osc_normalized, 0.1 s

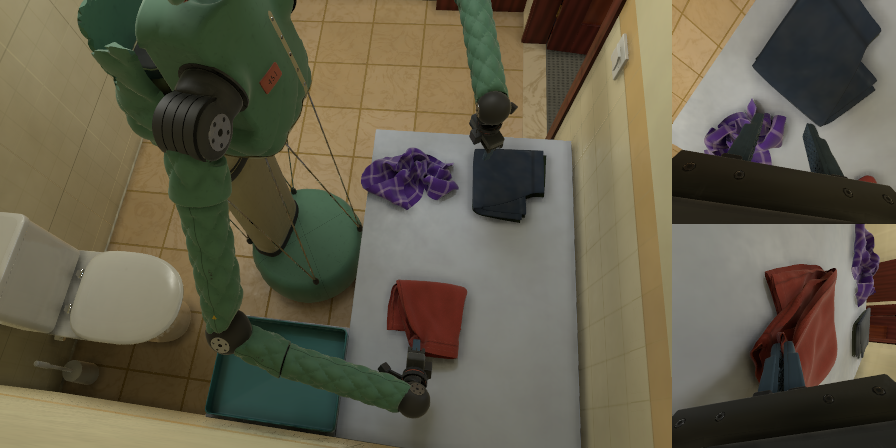R 625 -418 43, -15 75 -64, -13 63 77, 3. L 649 180 184, 0 1 -100, 66 -75 0, 50. Base. Camera 645 -665 1547, -23 33 -92, 94 33 -11

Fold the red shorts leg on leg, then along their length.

[0.019, 0.003, -0.005, 0.000, 0.000, 0.000, 1.00, 0.000, 0.000, 0.000, 0.000, 0.000, 0.000, 0.08, 0.000, 0.000, 0.000]
